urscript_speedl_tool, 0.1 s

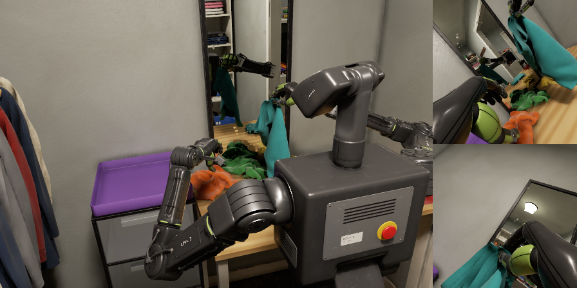R 195 350 1179, -65 50 58, -37 -87 33, 0, tips 18 47 121, 15 62 126, 4 56 125, -13 52 122, -28 53 109. L -33 517 1055, 21 82 53, -31 57 -76, 60, tips 15 -9 125, 21 -84 125, 4 -84 125, -12 -85 121, -27 -87 110. Base. Camera 1580, -2 40 92, 100 6 0

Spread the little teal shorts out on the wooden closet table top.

speedl(in_tool([0.000, 0.000, 0.000, 0.00, 0.00, 0.00]), a=5) # right
rq_move(255) # right
set_thumb([0.000, 0.000, 0.000]) # right
set_index([0.000, 0.000, 0.000]) # right
set_middle([0.000, 0.000, 0.000]) # right
set_ring([0.000, 0.000, 0.000]) # right
set_little([0.000, 0.000, 0.000]) # right
speedl(in_tool([0.000, 0.000, 0.000, 0.00, 0.00, 0.00]), a=5) # left
rq_move(95) # left
set_thumb([0.000, 0.000, 0.000]) # left
set_index([0.000, 0.000, 0.000]) # left
set_middle([0.000, 0.000, 0.000]) # left
set_ring([0.000, 0.000, 0.000]) # left
set_little([0.000, 0.000, 0.000]) # left
set_base([0.000, 0.000, 0.00])
